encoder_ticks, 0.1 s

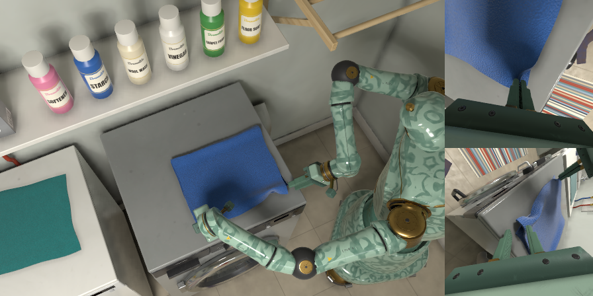R joints 122 -9 -112 115 -162 85 -1, 448 149 884, 67 37 -64, 57 30 76, 30. L joints 92 43 -58 54 110 -103 87, 698 391 888, 27 -19 -94, -70 63 -33, 3. Torso joints 198. Camera 458 750 2305, 18 -41 -90, -93 -36 -2
3439,1943,779,3354,206,3018,2039,30,3094,2537,1385,2667,3298,880,3040,3,198

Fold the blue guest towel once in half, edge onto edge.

3436,1946,766,3356,186,3002,2035,30,3094,2537,1385,2668,3297,882,3039,0,198
